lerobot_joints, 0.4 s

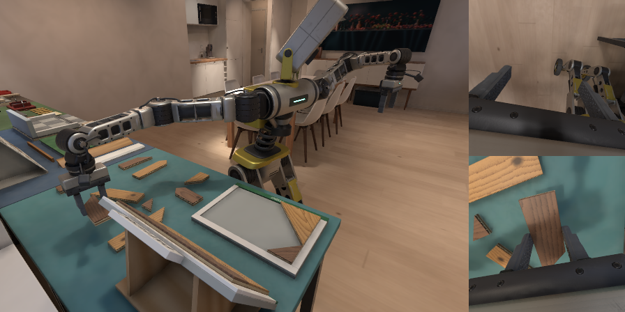R joints 94 132 -93 61 -92 89 -77, -61 -736 86, 0 0 -100, 10 -99 0, 49. L joints 21 109 -3 118 115 -98 26, 297 396 250, 0 0 -100, 0 -100 0, 110. Torso joints 380. Base. Camera 652 -800 531, -68 59 -44, 66 75 -1
{"right_j1.pos": 93.5, "right_j2.pos": 132.3, "right_j3.pos": -92.7, "right_j4.pos": 61.0, "right_j5.pos": -91.9, "right_j6.pos": 88.5, "right_j7.pos": -77.1, "right_grip.pos": 44, "left_j1.pos": 21.5, "left_j2.pos": 108.6, "left_j3.pos": -2.8, "left_j4.pos": 118.3, "left_j5.pos": 114.8, "left_j6.pos": -98.3, "left_j7.pos": 26.1, "left_grip.pos": 100, "t1.pos": 380.5, "forward.pos": 0.0, "left.pos": 0.0, "turn_left.pos": 0.0}

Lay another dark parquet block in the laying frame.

{"right_j1.pos": 86.7, "right_j2.pos": 137.7, "right_j3.pos": -81.6, "right_j4.pos": 84.0, "right_j5.pos": -88.4, "right_j6.pos": 95.3, "right_j7.pos": -68.7, "right_grip.pos": 39, "left_j1.pos": 21.4, "left_j2.pos": 108.6, "left_j3.pos": -2.6, "left_j4.pos": 118.2, "left_j5.pos": 114.8, "left_j6.pos": -98.4, "left_j7.pos": 26.1, "left_grip.pos": 100, "t1.pos": 380.2, "forward.pos": 0.0, "left.pos": 0.0, "turn_left.pos": 0.0}
